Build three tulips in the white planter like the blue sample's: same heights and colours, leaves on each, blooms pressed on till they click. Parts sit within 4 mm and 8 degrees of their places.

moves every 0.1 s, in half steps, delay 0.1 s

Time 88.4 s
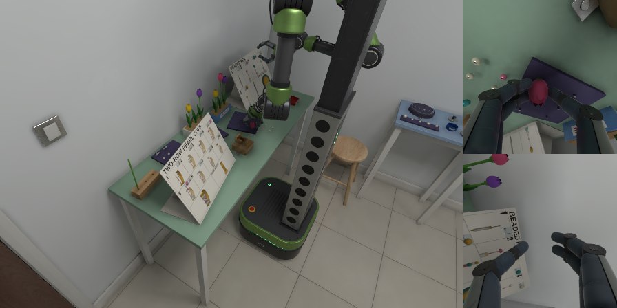C543 R546651619416518551485402509036t500473645i512526647m488526647e665622549 L538735560497595531401500490023t500520645i512480646m488480646e548644467

L452426485499498501500i500514495m500517494
L424416473500496503500i500515495m500518494
L402412464500494503500
L393414458501492501500t500480491i500517493m500521492
L388416455500490500500t500477489i500519492m500523491
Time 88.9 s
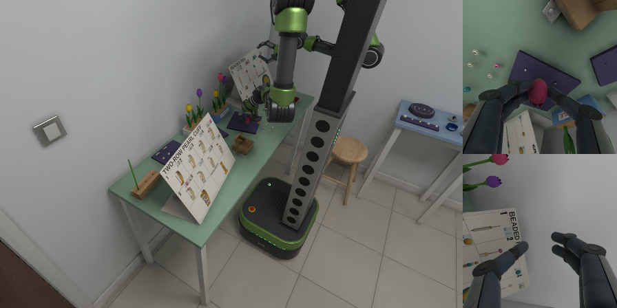C543 R546651619416518551485402509036t500473645i512526647m488526647e665622549 L526720556496595530401500488021t500518644i512481646m488480646e555641458

L388420452500488500500t500474487i500521491m500525489
L387422448500486503500
L387424445500484503500
L387426442500480503500
L387428439499476501500
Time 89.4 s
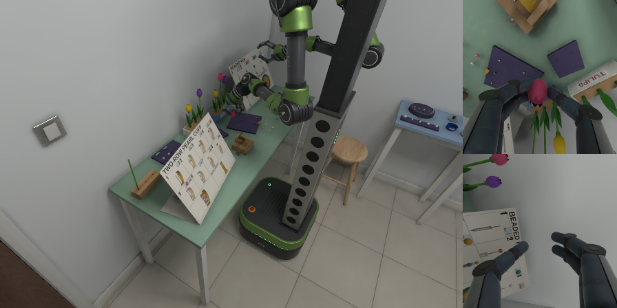C543 R546651619416518551485402509036t500473645i512526647m488526647e665622549 L503704546494595530402500479020t500518644i512481646m488480646e568640460

L388432435499472501500
L388434432499470501500
L390438428500468500500
L391440424500468500500
L393442420499470501500
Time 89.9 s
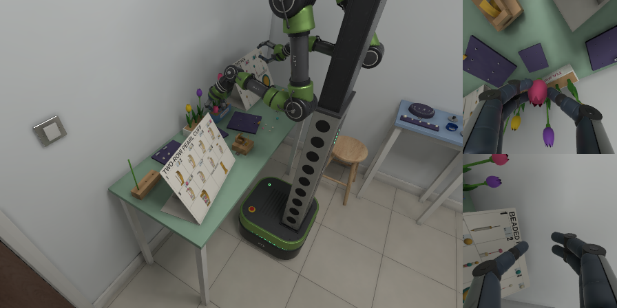C543 R546651619416518551485402509036t500473645i512526647m488526647e665622549 L481690532488595529408500461020t500518644i512481646m488480646e571642472

L394446416499470501500
L396448411499472501500
L397452404499474501500
L400456402499476501500
L402460397499478501500
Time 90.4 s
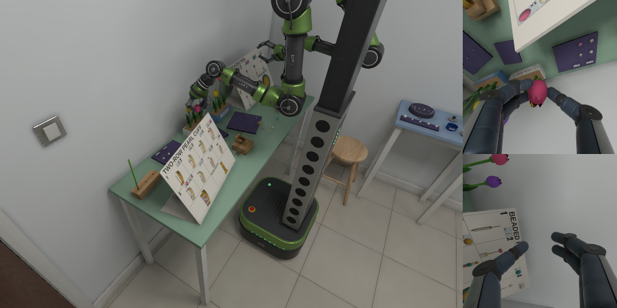C543 R546651619416518551485402509036t500473645i512526647m488526647e665622549 L460680515483595526417500444020t500518644i512481646m488480646e562645483

L405464395500480500500
L408468392500482500500t500475488
L412470388500486500500
L415474385497488500500
L415478382497488500500
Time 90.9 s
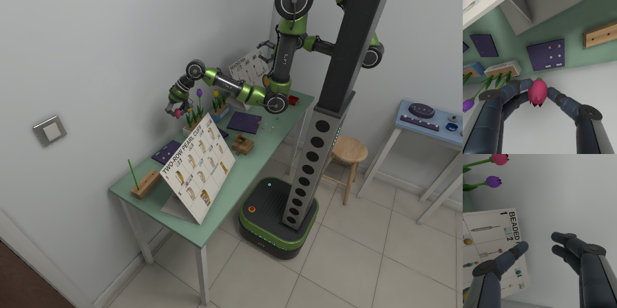C543 R546651619416518551485402509036t500473645i512526647m488526647e665622549 L441673493480595524425501434020t500518644i512481646m488480646e545646487

L418482379499488501500
L419486378499490501500
L424490377499492501500
L424494377499492501500
L428496375499492501500
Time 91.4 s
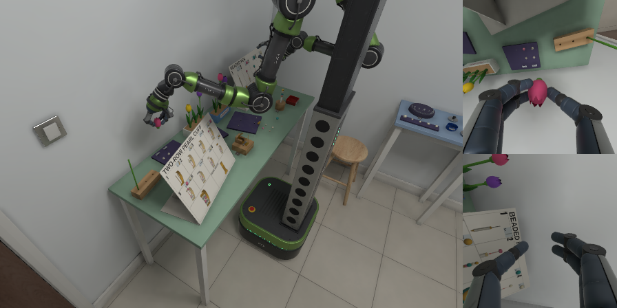C543 R546651619416518551485402509036t500473645i512526647m488526647e665622549 L424670469479595522429501429020t500518644i512481646m488480646e527643482

L428500375499490501500
L429504374499490501500
L431510375499490501500
L435516383499490501500
L450526407499490501500
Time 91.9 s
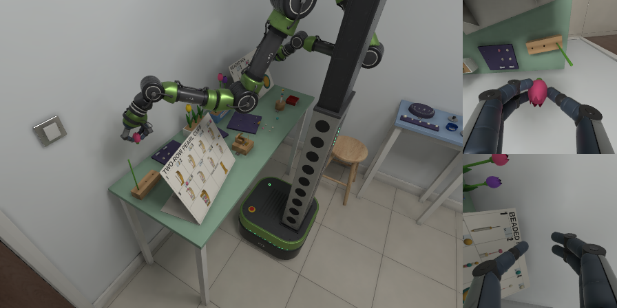C543 R546651619416518551485402509036t500473645i512526647m488526647e665622549 L409672444477595521434501425020t500518644i512481646m488480646e511636472

L467534437
L487528469
hold
L501502499t500481492i500517494m500522491
Lt500484494i500514495m500519492
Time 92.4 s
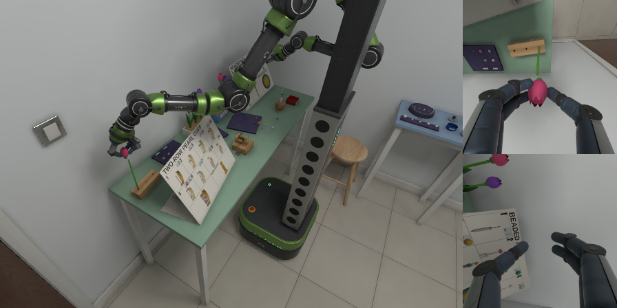C543 R546651618416518551485402509036t500473645i512526647m488526647e665622549 L403677433476595520437500423020t500518644i512481646m488480646e507633469

hold
hold
hold
hold
L504496502
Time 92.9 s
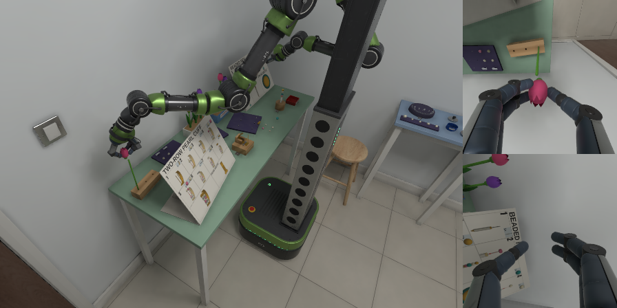C543 R546651618416518552485402509036t500473645i512526647m488526647e665622549 L403677433476595520437500423021t500519644i512482646m488480646e507633469

hold
hold
L503496503
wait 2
L504498502
L507502502500500497500
L510504502
L513506502499500496500
L511506503
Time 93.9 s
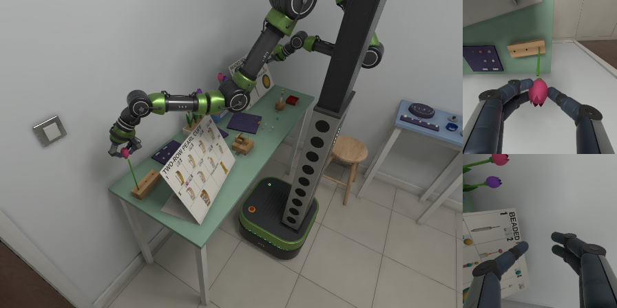C543 R546651618416518552485402509036t500473645i512526647m488526647e665622549 L404677433477595520437501423021t500519644i512482646m488480646e507633469

L508508503
L506510503
L503512503
L503510506
L500508508
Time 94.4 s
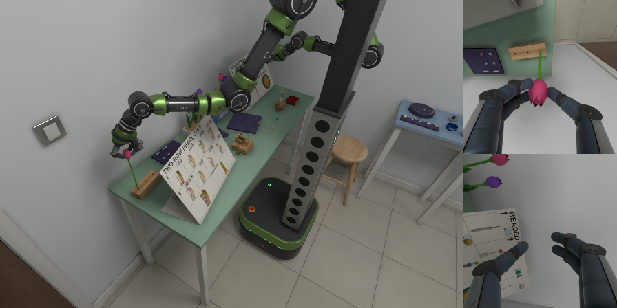C543 R546651618416518552485402509036t500473645i512526647m488526647e665622549 L405680434478596519437501423021t500519644i512482646m488480646e508634469

L498506510
L498506510
L500504508
L501506504
hold
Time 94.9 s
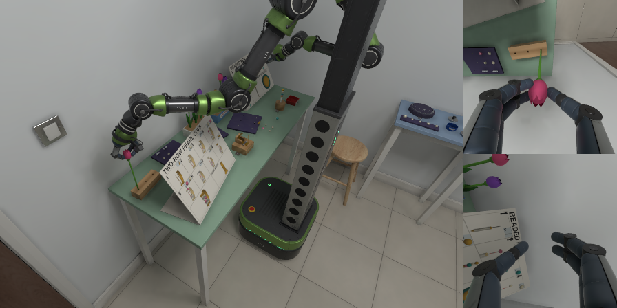C543 R546651619416518552485402509036t500473645i512526647m488526647e665622549 L404681435478596519437501423021t500519644i512482646m488480646e507634470

hold
Lt500480492i500516494m500521491
Lt500477490i500518493m500523490
Lt500475488i500520492m500525488
hold
L503498503t500477490i500518493m500523490
L503482503t500481492i500515495m500520492
L503464503t500483494i500513496m500518493
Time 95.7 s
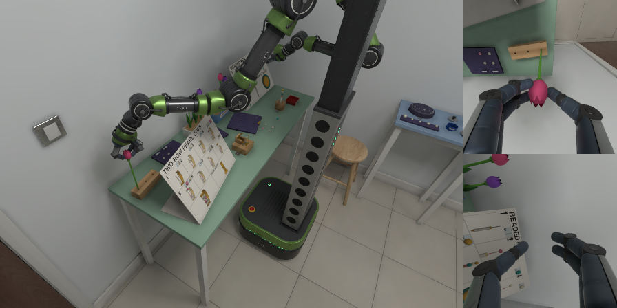C543 R546651619416518552485402509036t500473645i512526647m488526647e665622549 L404681435478596519437501423020t500519644i512482645m488481646e507634470

L501446501t500487496i500510497m500515494
L504436504t500492498i500506498m500511496
L519432526500502500500t500492498i500505499
L537430553500506500500t500492498
L558436580500510500500i500504499
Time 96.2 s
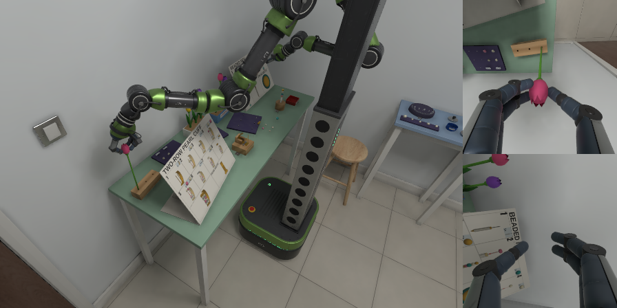C543 R546651618416518552485402509036t500473645i512526647m488526647e665622549 L405671437478596519436501423022t500520645i512482646m488481646e508634471

L571444598500510500500t500490497i500505498
L581450608499510499500t500489496i500506498m500512496
L584454611499510499500t500488496i500507498
L585458612499510499500
L585460612500512500500
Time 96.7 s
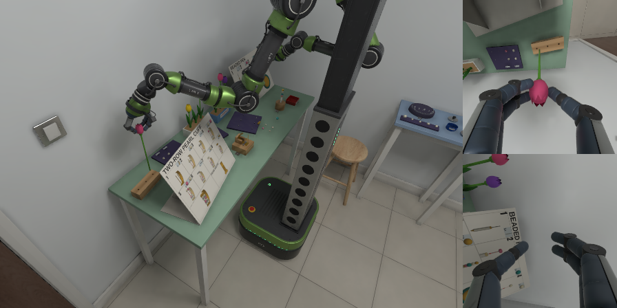C543 R546651619416518552485402509036t500473645i512526647m488526647e665622549 L419660457479596519432500427022t500520645i512482646m488481646e521641480

L585462612500512500500
L585462615500514500500
L584464616499518499500
L582466618499522499500
L579468618499526499500
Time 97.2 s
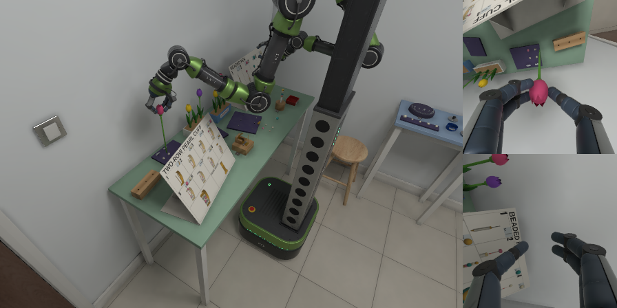C543 R546651619416518552485402509036t500473645i512526647m488526647e665622549 L436653479481596520425498434021t500520645i512482646m488481646e534644486

L575470619499528499500
L572474622500532497500
L569476625500536497500
L564478627500540500500
L558480630500542500500
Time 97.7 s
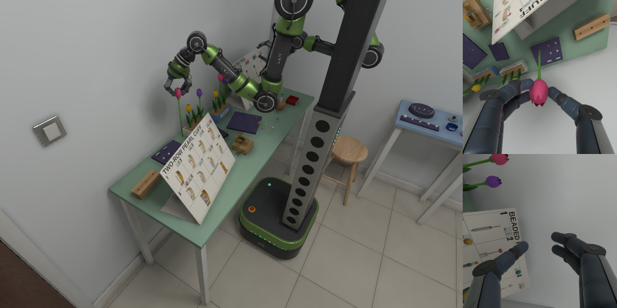C543 R546651619416518552485402509036t500473645i512526647m488526647e665622549 L450647504486597522413498451021t500520645i512482646m488481646e542646489

L549482635500542500500
L541486638500542500500
L528490642500540500500
L515494643500536500500
L500500644501530499500
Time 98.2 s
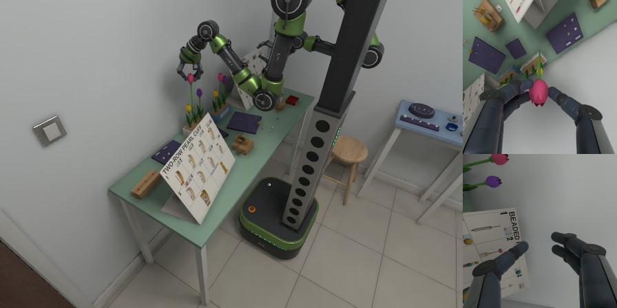C543 R546651619416518552485402509036t500473645i512526647m488526647e665622549 L459644531491597523403497477021t500520645i512482646m488481646e540645493

L487504640501522499500
L478508621503514500500
L474508597
L482506562
hold
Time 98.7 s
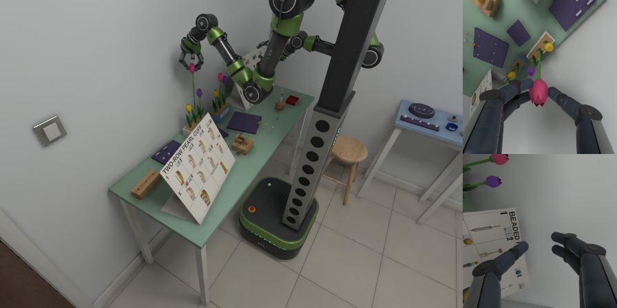C543 R546651619416518552485402509036t500473645i512526647m488526647e665622549 L456646555495597525401498489021t500520645i512482646m488481646e531643502

Lt500492497i500503499m500509497
hold
hold
Lt500492498
hold
